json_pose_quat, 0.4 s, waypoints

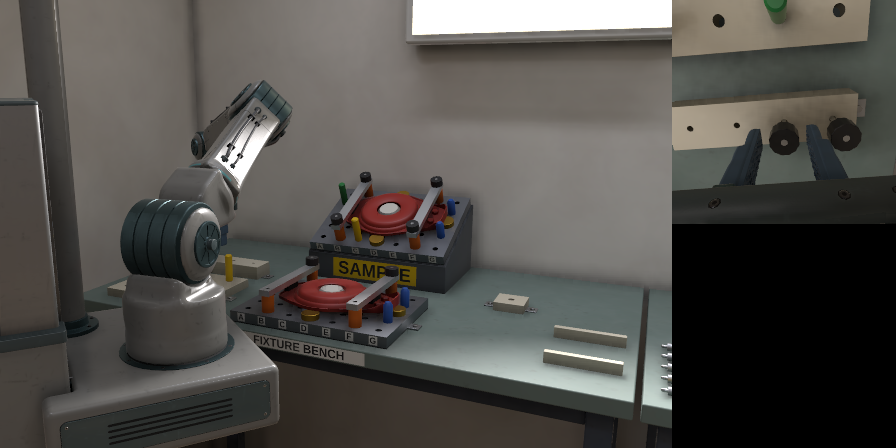R 289 596 76, 0 0 -100, -62 78 0, 42. Base. Camera -140 -925 455, 44 87 -22, 90 -45 0
{"arm": {"position": [0.289, 0.596, 0.076], "rotation": [0.001, 0.330, -0.944, 0.001], "gripper": 0.042}, "base": [0.000, 0.000, 0.000]}

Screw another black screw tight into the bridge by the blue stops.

{"arm": {"position": [0.289, 0.596, 0.074], "rotation": [0.000, 0.330, -0.944, -0.001], "gripper": 0.000}}
